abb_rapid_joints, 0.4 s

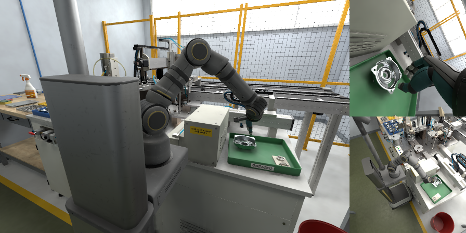R joints 35 34 -21 103 86 46 -129, 451 -324 126, 21 -15 -97, 97 18 18, 25, tips 13 20 104, 18 58 106, 3 58 105. Torso joints 595. Base. Camera -389 -298 470, 85 40 -34, 42 -91 0
MoveAbsJ [34.8,34.0,-21.3,102.5,85.9,45.5,-129.2], vmax, fine, tool0;
g_MoveTo 25.3;
Set_thumb [12.6,20.2,104.4];
Set_index [17.5,57.9,105.6];
Set_middle [3.3,58.2,105.1];
Set_torso [595.2];
Set_base [0.0,0.0,0.0];

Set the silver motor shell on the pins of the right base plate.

MoveAbsJ [37.2,40.4,-19.6,104.4,95.6,48.6,-139.9], vmax, fine, tool0;
g_MoveTo 25.4;
Set_thumb [12.3,19.5,104.6];
Set_middle [3.4,58.0,105.7];
Set_base [0.2,-0.1,0.0];
